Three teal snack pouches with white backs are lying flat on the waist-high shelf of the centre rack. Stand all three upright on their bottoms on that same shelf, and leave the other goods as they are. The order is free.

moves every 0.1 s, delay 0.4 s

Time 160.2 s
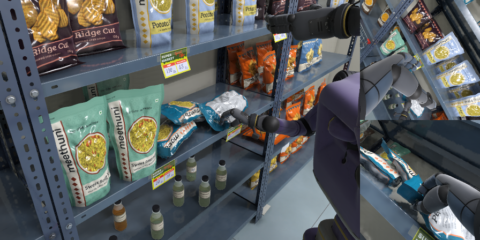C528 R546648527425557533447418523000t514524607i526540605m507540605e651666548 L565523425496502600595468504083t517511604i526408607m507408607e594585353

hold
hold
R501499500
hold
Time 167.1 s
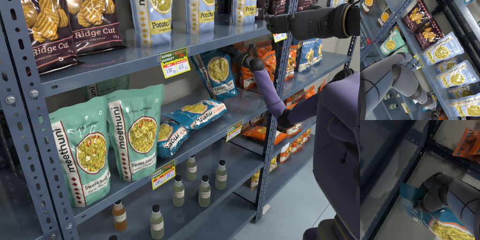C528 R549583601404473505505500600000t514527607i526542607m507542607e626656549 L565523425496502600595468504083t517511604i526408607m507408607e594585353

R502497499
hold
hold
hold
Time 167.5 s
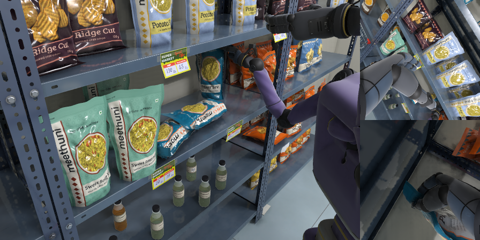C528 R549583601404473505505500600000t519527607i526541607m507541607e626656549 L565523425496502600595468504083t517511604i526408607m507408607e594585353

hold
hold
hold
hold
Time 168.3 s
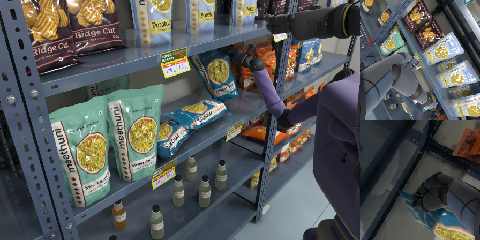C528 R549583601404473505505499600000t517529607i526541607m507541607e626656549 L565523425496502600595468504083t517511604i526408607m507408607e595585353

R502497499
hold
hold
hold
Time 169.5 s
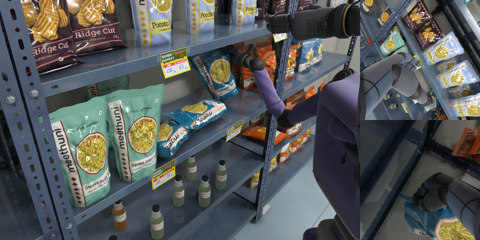C528 R549583601404473505505500600000t513531606i526539606m507539606e626656549 L565523425496502600595468504083t517511604i526408607m507408607e594585353

Ri500485490
hold
hold
hold
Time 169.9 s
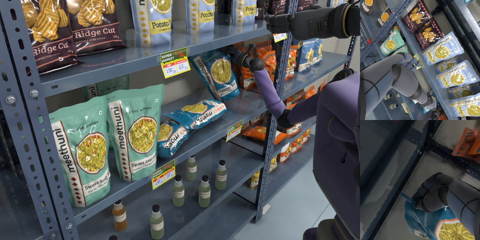C528 R549583601404473505505500600000t513529607i526538605m507538605e626656549 L565523425496502600595468504083t517511604i526408607m507408607e594585353

hold
hold
Ri500481488
hold
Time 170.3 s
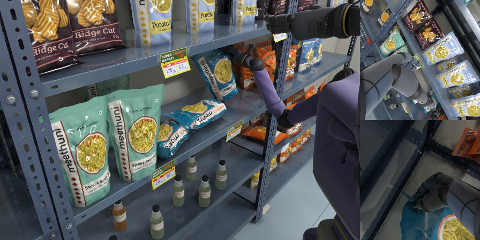C528 R549583601404473505505500600000t517530607i526539606m507539606e626656549 L565523425496502600595468504083t517511604i526408607m507408607e594585353

hold
hold
hold
hold
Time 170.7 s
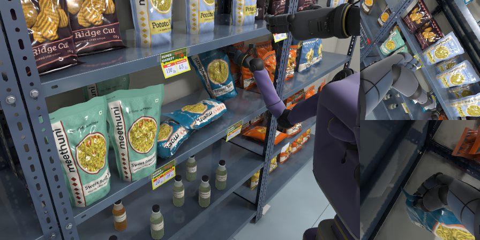C528 R549583601404473505505500600000t518529607i526541607m507541607e626656549 L565523425496502600595468504083t517511604i526408607m507408607e594585353

Rm500488493
hold
hold
Ri500480487
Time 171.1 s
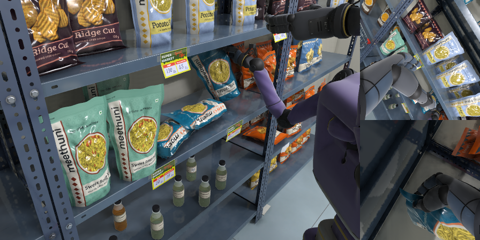C528 R549583601404473505505500600000t516529607i526542608m507542608e626656549 L565523425496502600595468504083t517511604i526408607m507408607e594585353

hold
hold
hold
hold
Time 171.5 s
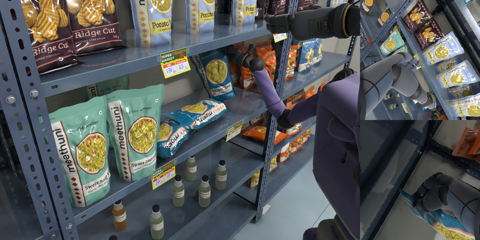C528 R549583601404473505505500600000t517530607i526542608m507542608e626656549 L565523425496502600595468504083t517511604i526408607m507408607e594585353

hold
hold
hold
hold
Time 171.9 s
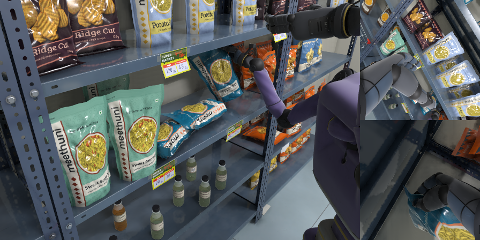C528 R549583601404473505505500600000t518531606i526542608m507542608e626656549 L565523425496502600595468504083t517511604i526408607m507408607e594585353

hold
hold
hold
hold
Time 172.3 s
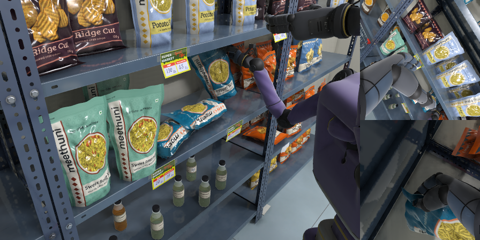C528 R549583601404473505505500600000t518531606i526543608m507543608e626656549 L565523425496502600595468504083t517511604i526408607m507408607e594585353

hold
hold
hold
hold
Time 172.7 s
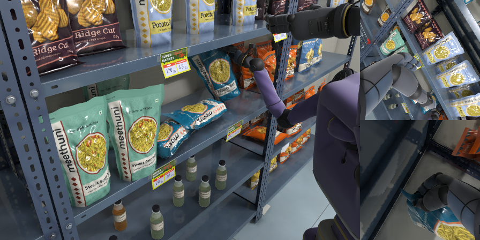C528 R549583601404473505505500600000t518532606i526543608m507543608e626656549 L565523425496502600595468504083t517511604i526408607m507408607e594585353

hold
hold
hold
hold
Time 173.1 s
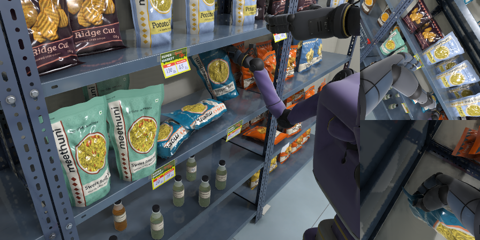C528 R549583601404473505505500600000t518532606i526543608m507543608e626656549 L565523425496502600595468504083t517511604i526408607m507408607e594585353

hold
hold
hold
hold
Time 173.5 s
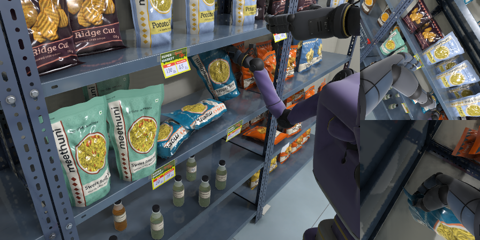C528 R549583601404473505505500600000t518532606i526543608m507543608e626656549 L565523425496502600595468504083t517511604i526408607m507408607e594585353

hold
hold
hold
hold
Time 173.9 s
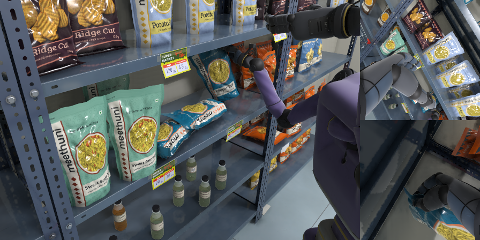C528 R549583601404473505505500600000t518532606i526543608m507543608e626656549 L565523425496502600595468504083t517511604i526408607m507408607e594585353

hold
hold
hold
hold
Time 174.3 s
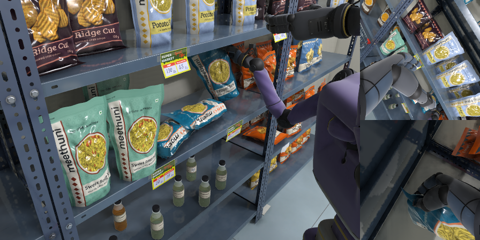C528 R549583601404473505505500600000t518532606i526543608m507543608e626656549 L565523425496502600595468504083t517511604i526408607m507408607e594585353

hold
hold
hold
hold
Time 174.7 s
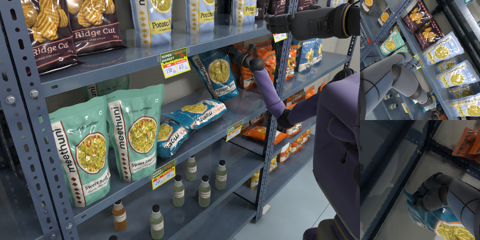C528 R549583601404473505505500600000t518532606i526543608m507543608e626656549 L565523425496502600595468504083t517511604i526408607m507408607e594585353

hold
hold
hold
hold
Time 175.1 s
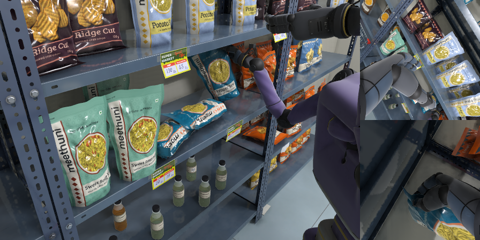C528 R549583601404473505505500600000t518532606i526543608m507543608e626656549 L565523425496502600595468504083t517511604i526408607m507408607e594585353

hold
hold
hold
hold
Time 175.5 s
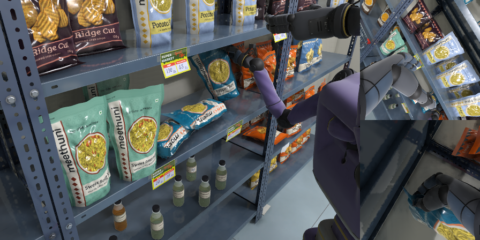C528 R549583601404473505505500600000t518532606i526543608m507543608e626656549 L565523425496502600595468504083t517511604i526408607m507408607e594585353

hold
hold
hold
hold
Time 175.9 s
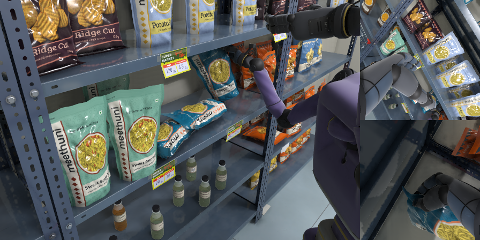C528 R549583601404473505505500600000t518532606i526543608m507543608e626656549 L565523425496502600595468504083t517511604i526408607m507408607e594585353

hold
hold
hold
hold
